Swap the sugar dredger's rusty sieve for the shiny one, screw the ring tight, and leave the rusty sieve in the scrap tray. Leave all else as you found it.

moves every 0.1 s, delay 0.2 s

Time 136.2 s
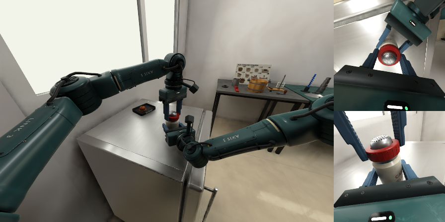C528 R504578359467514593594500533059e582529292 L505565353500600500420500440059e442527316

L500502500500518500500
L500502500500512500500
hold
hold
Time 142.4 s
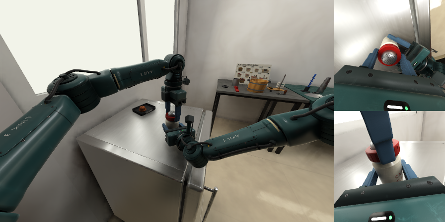C528 R503578358467514593594500533059e582529292 L506566353500600500549500413059e442526316

L500500500500512500500
hold
hold
hold
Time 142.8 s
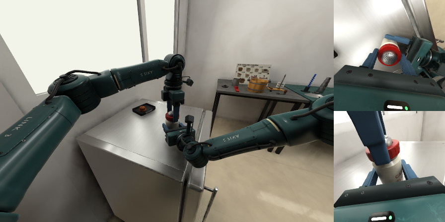C528 R503578358467514593594500533059e582529292 L506566353500600500533500406059e442526316

L500500500500509500500
L500500500500524500500
L500500500500535500500
L500500500500538500500
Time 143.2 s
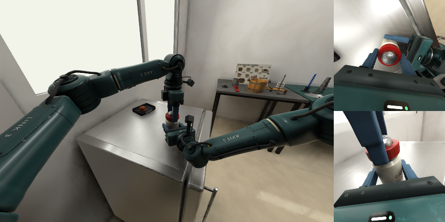C528 R503578358467514593594500533059e582529292 L506566353500600500516500401059e442526316

L500500500500538500500
L500500500500538500500
L500500500500539500500
L500500500500539500500
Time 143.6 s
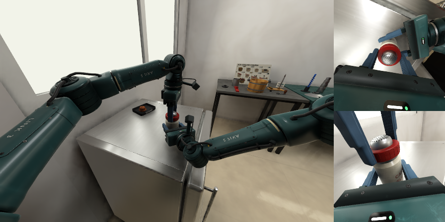C528 R503578358467514593594500533059e582529292 L505566353499600500459500409059e442528316

L500500500500538500500
L500500500500538500500
L500500500500539500500
L500500500500539500500
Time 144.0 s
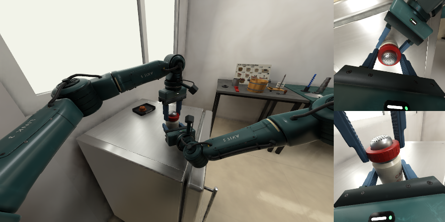C528 R504578358467514593594500533059e582529292 L505566353500600500415500447059e442529317

L500500500500538500500
L500500500500538500500
L500500500500538500500
L500500500500539500500
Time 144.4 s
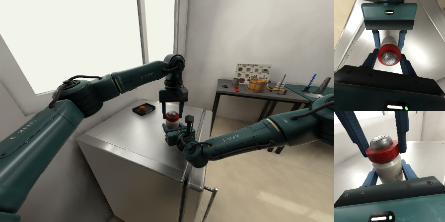C528 R504578358467514593594500533059e582529292 L505566353500600501400500504059e442530317

L500500500500536500500
L500500500500522500500
hold
hold
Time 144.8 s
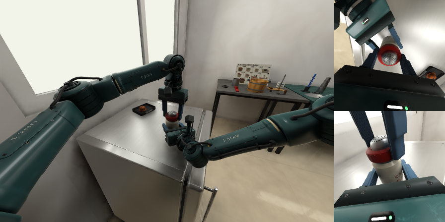C528 R504578358467514593594500533059e582529292 L505566354500600501413500550059e442530317

hold
L500500500500500500515
hold
hold
hold
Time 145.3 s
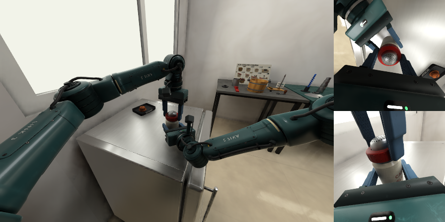C528 R504578358467514593594500533059e582529292 L505566354500600501414500551066e442530317

hold
hold
L500500500500487500500
L500500500500463500500
L500500500500447500500
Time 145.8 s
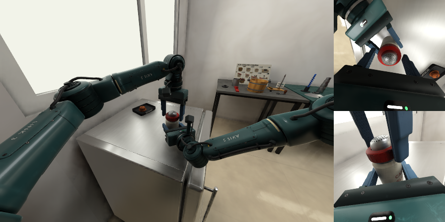C528 R504578358467514593594500533059e582529292 L505566354500600501412500548074e442530317

L500500500500442500500
L500500500500441500500
L500500500500442500500
L500500500500442500500
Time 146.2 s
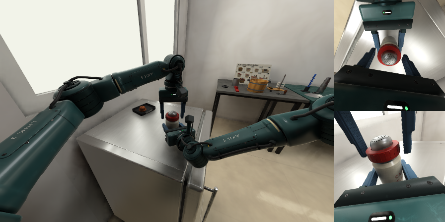C528 R504578358467514593594500533059e582529292 L505567353499600500404500471074e442529317

L500500500500442500500
L500500500500441500500
L500500500500441500500
L500500500500442500500
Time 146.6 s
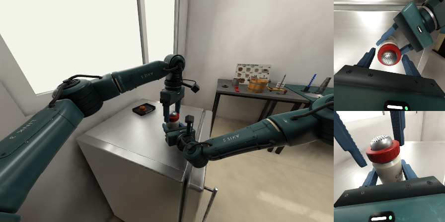C528 R504578358467514593594500533059e582529292 L505566353499600500462499407074e443529317

L500500500500442500500
L500500500500442500500
L500500500500441500500
L500500500500455500500
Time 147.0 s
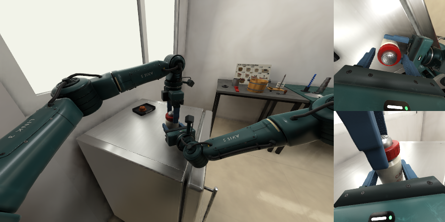C528 R504578358467514593594500533059e582529292 L506567353500600499549499413074e442528317

L500500500500479500500
hold
hold
hold
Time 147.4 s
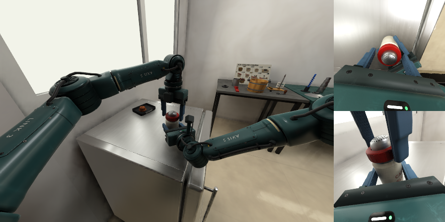C528 R504578358467514593594500533059e582529292 L506567354500600499586499449074e442527316

hold
L500500500500500500460
L500500500500500500460
L500500500500500500460
L500500500500500500460
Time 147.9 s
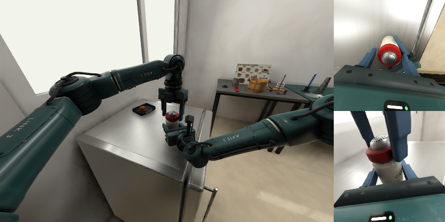C528 R504578358467514593594500533059e582529292 L506567354500600499586499449062e442527316

L500500500500500500490
L500500500500500500490
L500500500500500500490
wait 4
L500500500500509500500
L500500500500525500500
L500500500500535500500
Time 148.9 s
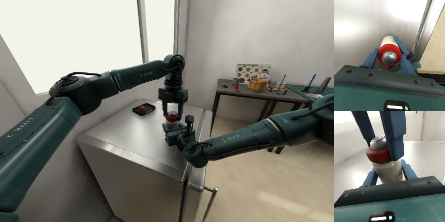C528 R503578358467514593594500533059e582529292 L506567354500600499585499448059e442527316

L500500500500538500500
L500500500500539500500
L500500500500539500500
L500500500500539500500
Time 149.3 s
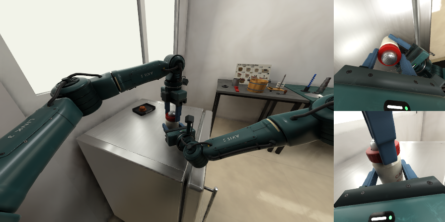C528 R504578358467514593594500533059e582529292 L506567353499600499547500412059e443528317

L500500500500539500500
L500500500500539500500
L500500500500538500500
L500500499500538500500
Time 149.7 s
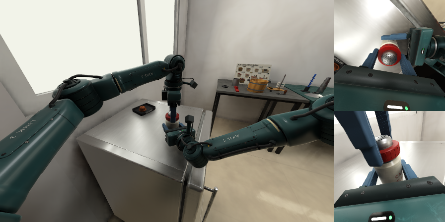C528 R504578358467514593594500533059e582529292 L505567353499600500489499401059e443529317

L500500499500539499500
L500500500500539500500
L500500500500539500500
L500500500500539500500
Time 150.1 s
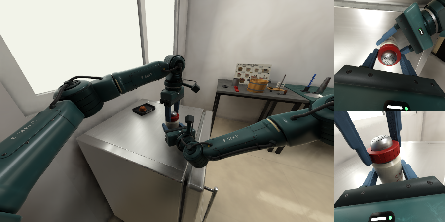C528 R503578358467514593594500533059e582529292 L505567353500600500435500424059e442530317

L500500500500539500500
L500500500500539500500
L500500500500539500500
L500500500500539500500
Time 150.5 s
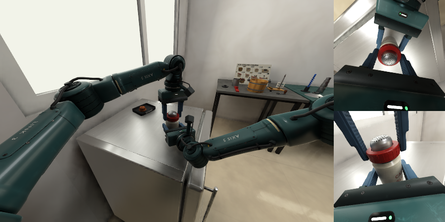C528 R504578358467514593594500533059e582529292 L505567353499600501403500474059e443531317

L500500500500538500500
L500500500500538500500
L500500500500530500500
L500500500500514500500
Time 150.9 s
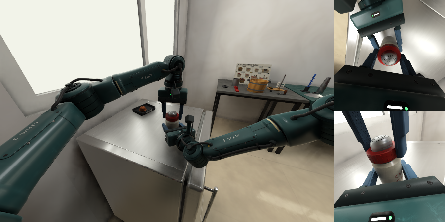C528 R504578358467514593594500533059e582529292 L505567354500600501405500532059e442532317

hold
hold
L500500500500500500515
hold
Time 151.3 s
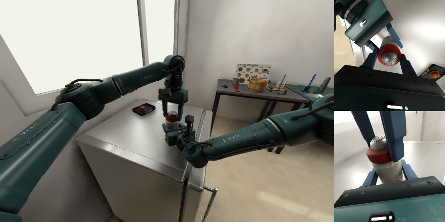C528 R504578358467514593594500533059e582529292 L505567354500600501414500550059e442532317

hold
hold
hold
hold
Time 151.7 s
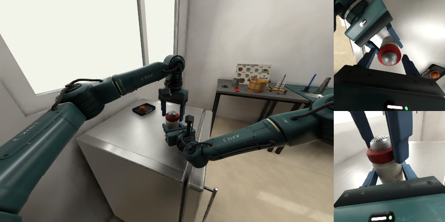C528 R504578358467514593594500533059e582529292 L505567354500600501414500551074e442532317

L500500500500487500500
L500500500500463500500
L500500500500447500500
L500500500500442500500
L500500500500441500500
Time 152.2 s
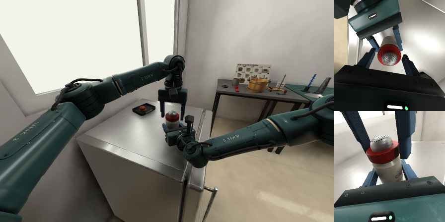C528 R504578358467514593594500533059e582529292 L505567353499600501400499505074e443531317

L500500500500442500500
L500500500500442500500
L500500500500441500500
L499500500500441500500
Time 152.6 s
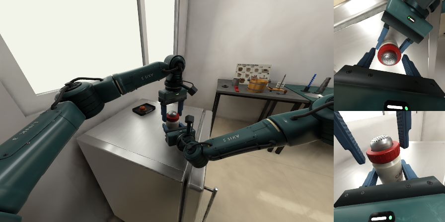C528 R504578358467514593594500533059e582529292 L505567353499600500434499425074e443531317

L500500500500442500500
L500500500500442500500
L500500500500442500500
L500500500500442500500
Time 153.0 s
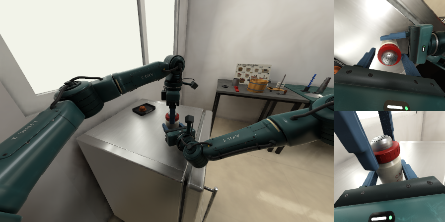C528 R504578358467514593594500533059e582529292 L506567353499600499518499402074e443530317

L500500500500442500500
L500500500500455500500
L500500500500478500500
hold
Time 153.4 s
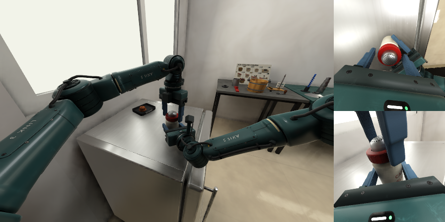C528 R503578358467514593594500533059e582529292 L506567354500600499584499446074e442529317

hold
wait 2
L500500500500500500460
L500500500500500500460
L500500500500500500460
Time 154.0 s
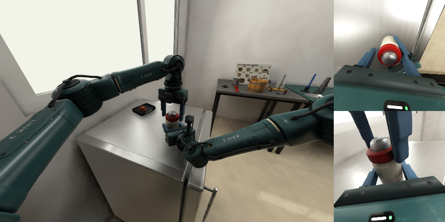C528 R504578358467514593594500533059e582529292 L506567354500600499586499450074e442529317

L500500500500500500460
L500500500500500500490
L500500500500500500490
L500500500500500500490
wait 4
L500500500500509500500
L500500500500525500500
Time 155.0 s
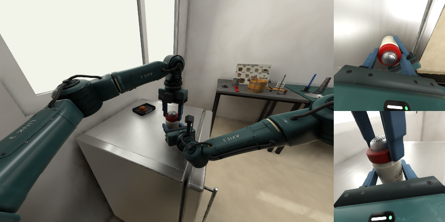C528 R503578358467514593594500533059e582529292 L506567354500600499586499450059e442529317

L500500500500536500500
L500500500500539500500
L500500500500539500500
L500500500500538500500
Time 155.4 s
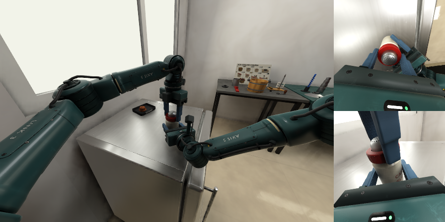C528 R504578358467514593594500533059e582529292 L506567353500600499560499420059e443530317

L500500500500538500500
L500500500500539500500
L500500500500539500500
L500500500500539500500
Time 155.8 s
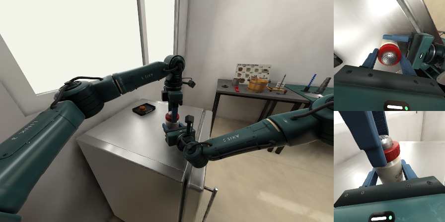C528 R504578358467514593594500533059e582529292 L505567353499600499505499400059e443530317

L500500500500539500500
L500500500500539500500
L500500500500539499500
L500500500500539499500
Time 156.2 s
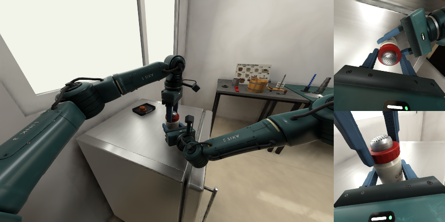C528 R503578358467514593594500533059e582529292 L505567353499600500447499415059e443531317

L501500500500539500500
L501500500500538500500
L500500500500538500500
L500500500500539500500
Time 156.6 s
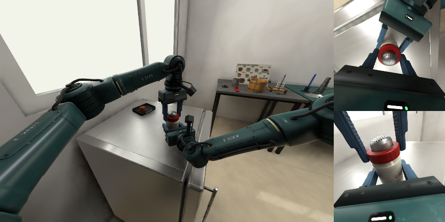C528 R504578358467514593594500533059e582529292 L505567353499600500409499460059e443532317

L500500500500539500500
L500500500500539500500
L500500499500539500500
L500500499500530500500
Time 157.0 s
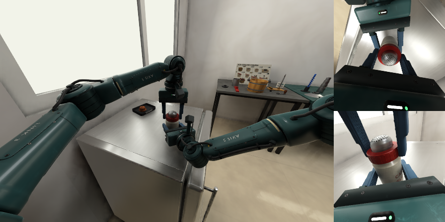C528 R504578358467514593594500533059e582529292 L505567354499600501402499518059e443532318

L500500500500514500500
hold
hold
L500500500500500500515
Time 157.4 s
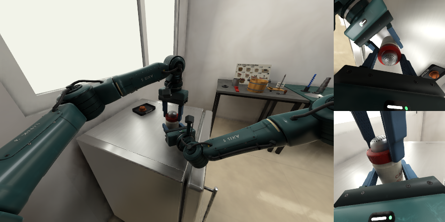C528 R504578358467514593594500533059e582529292 L505567354500600501414499551059e443533318

hold
hold
hold
hold
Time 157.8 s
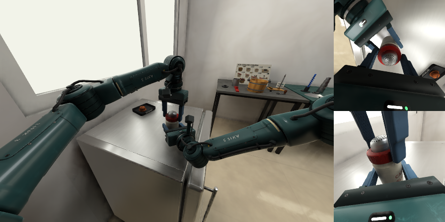C528 R504578358467514593594500533059e582529292 L505567354500600501414499551073e443533318

hold
L500500500500487500500
L500500500500463500500
L500500500500447500500
L499500500500442500500
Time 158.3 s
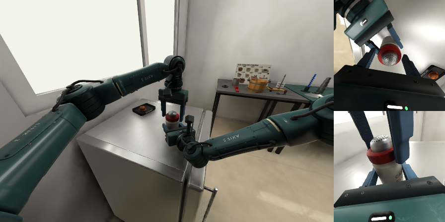C528 R504578358467514593594500533059e582529292 L505567354500600501407499536074e443532318

L499500500500441500500
L500500500500441500500
L501500500500442500500
L500500500500442500500
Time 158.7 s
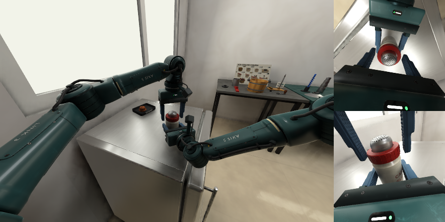C528 R504578358467514593594500533059e582529292 L505567353499600500413499451074e443532317

L500500500500442500500
L500500500500441500500
L500500500500441500500
L500500500500442500500
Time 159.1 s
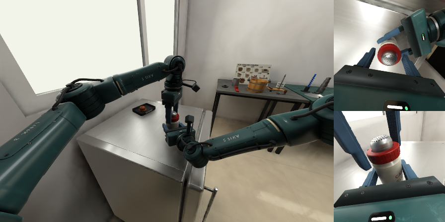C528 R504578358467514593594500533059e582529292 L505567353499600499484499401074e443531317

L500500500500442500500
L500500500500442500500
L500500500500455500500
L500500500500479500500
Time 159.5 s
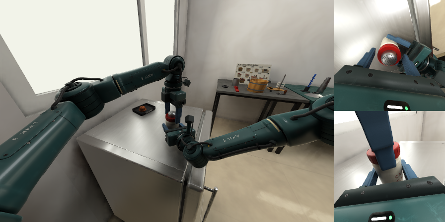C528 R504578358467514593594500533059e582529292 L506567353500600499567499426074e442531317

L500500500500495500500
hold
hold
hold
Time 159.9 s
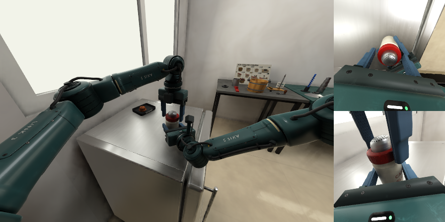C528 R504578358467514593594500533059e582529292 L506567354501600499586499449074e442530317

L500500500500500500460
L500500500500500500460
L500500500500500500460
L500500500500500500460
L500500500500500500490
L500500500500500500490
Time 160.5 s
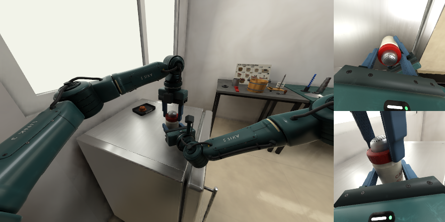C528 R504578358467514593594500533059e582529292 L506567354501600499586499450060e442530317

L500500500500500500490
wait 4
L500500500500509500500
L500500500500525500500
L500500500500535500500
L500500500500539500500
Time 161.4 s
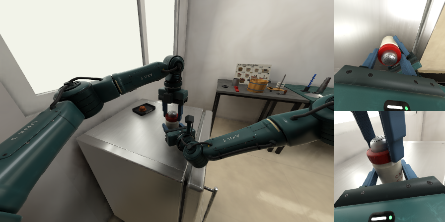C528 R504578358467514593594500533059e582529292 L506567353500600499580499440059e442531317

L500500500500494500500
hold
hold
hold
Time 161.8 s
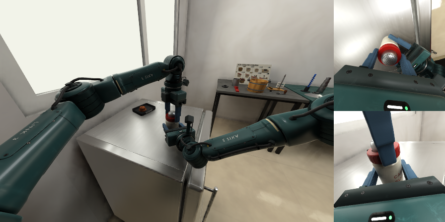C528 R503578358467514593594500533059e583529292 L506567353500600499569499427060e443531317

hold
L500500500500500500515
hold
hold
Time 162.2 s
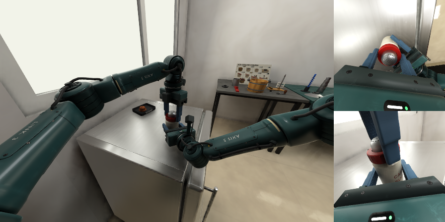C528 R504578358467514593594500533059e583529292 L506567353500600499570499428064e443531317

hold
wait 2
L500500500500499500500
L500500500500498500500
hold
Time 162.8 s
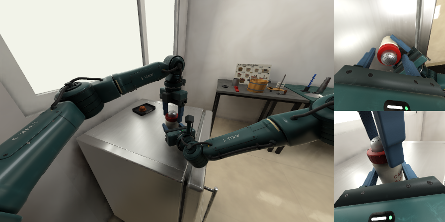C528 R504578358467514593594500533059e582529292 L506567354500600499570499429074e443531317

hold
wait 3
L500500499500500500460
L500500499500500500460
L500500500500500500460
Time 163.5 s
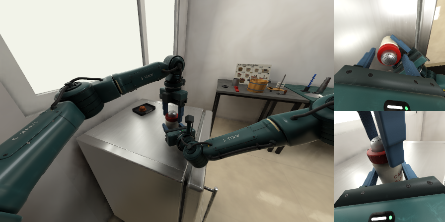C528 R504578358467514593594500533059e582529292 L506567353500600499571499430070e442531317

L500500500500500500460
L501500500500500500490
L500500500500500500490
L500500500500500500490
hold
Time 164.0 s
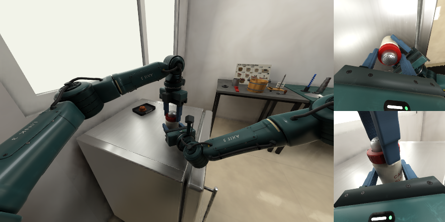C528 R504578358467514593594500533059e583529292 L506567353500600499571499430059e443531317

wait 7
L500500500500503500500
L500500500500507500500
L500500500500510500500
L501500499500511500500
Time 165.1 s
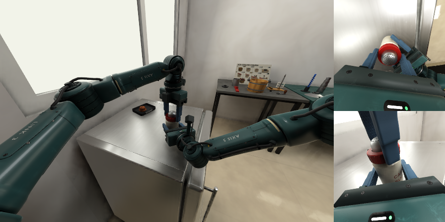C528 R504578358468514594595500533059e582529292 L506567354500600499568499427059e442531317

L501500499500511500500
L500500499500512500500
L500500500500511500500
L500500500499508500500
